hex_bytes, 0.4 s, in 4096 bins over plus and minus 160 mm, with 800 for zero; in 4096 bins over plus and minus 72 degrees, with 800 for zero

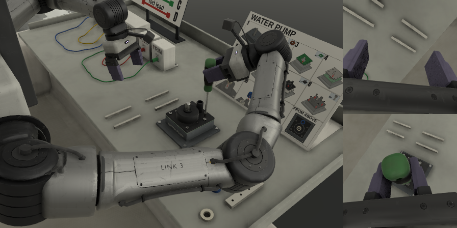R 116 461 745, -82 52 24, 28 0 96, 33. L -127 513 842, 22 97 -13, -50 0 -86, 94. Base. Camera 687, 1 64 77, 100 -1 0

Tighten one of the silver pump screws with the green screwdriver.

7A27D28307B2805831FFF800800800800800800014800800800
